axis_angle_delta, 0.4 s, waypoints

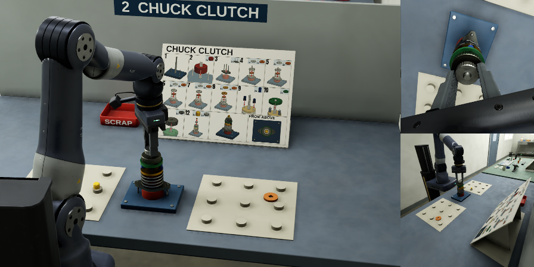R 419 -164 158, 0 0 -100, 90 43 0, 33. Base. Camera -1091 -385 1012, 88 5 -47, 6 -100 0

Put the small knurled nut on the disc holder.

position: -0.1 0.1 0.4; rotation: 0.00 0.00 1.00 28.2; gripper: 2.0
base: 0.0 0.0 0.0
